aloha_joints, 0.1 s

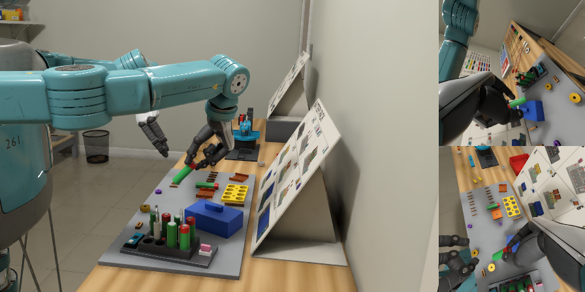R joints 100 6 -87 49 108 -87 21, 529 -3 158, -67 1 -75, 65 50 -57, 5, tips 15 33 124, 16 61 125, 7 45 63. L joints 90 38 -76 127 61 -64 2, 455 32 176, 45 3 -89, -15 99 -4, 16, tips 15 -26 124, 15 -69 125, 7 -45 71. Torso joints 282. Camera 611 -827 442, -3 96 -28, 100 4 2
[1.569, 0.658, -1.324, 2.213, 1.062, -1.115, 0.040, 0.17, 0.015, -0.026, 0.124, 0.015, -0.069, 0.125, 0.007, -0.045, 0.071, 1.746, 0.099, -1.510, 0.860, 1.880, -1.520, 0.358, 0.05, 0.015, 0.033, 0.124, 0.016, 0.061, 0.125, 0.007, 0.045, 0.063, 0.282]

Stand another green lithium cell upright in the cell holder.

[1.575, 0.741, -1.275, 2.280, 1.082, -1.180, 0.184, 0.16, 0.015, -0.026, 0.124, 0.015, -0.068, 0.125, 0.006, -0.045, 0.072, 1.783, 0.267, -1.501, 1.162, 1.823, -1.442, 0.443, 0.00, 0.016, 0.045, 0.120, 0.018, 0.049, 0.121, 0.007, 0.045, 0.063, 0.282]
